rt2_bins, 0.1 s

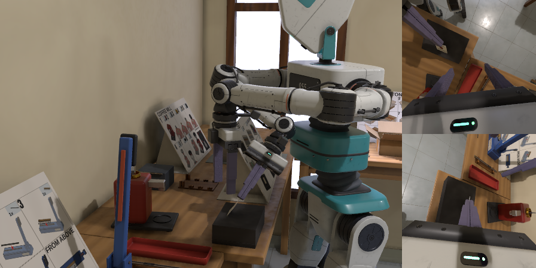R 393 98 925, 64 20 -74, 73 -47 50, 0. L 490 199 1007, -1 0 -100, 0 100 0, 95. Base. Camera 935 1407 1457, -29 -93 -23, -96 30 1

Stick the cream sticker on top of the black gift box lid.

0 126 129 126 128 128 128 255 128 128 128 128 128 128 66 128 128 128
